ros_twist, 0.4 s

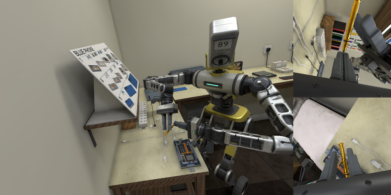R 500 -27 156, 52 40 -76, 22 -92 -34, 21. L 427 -30 138, 23 -97 0, 0 0 100, 1. Base. Camera 899 425 612, -51 -75 -41, -77 62 -17

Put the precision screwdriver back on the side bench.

right_twist: {linear: {x: -0.002, y: 0.007, z: -0.023}, angular: {x: 0.00, y: 0.00, z: 0.01}}
right_gripper: {position: 0.017}
left_twist: {linear: {x: 0.000, y: 0.000, z: 0.000}, angular: {x: 0.00, y: 0.00, z: 0.00}}
left_gripper: {position: 0.000}
cmd_vel: {linear: {x: 0.000, y: 0.000}, angular: {z: 0.000}}
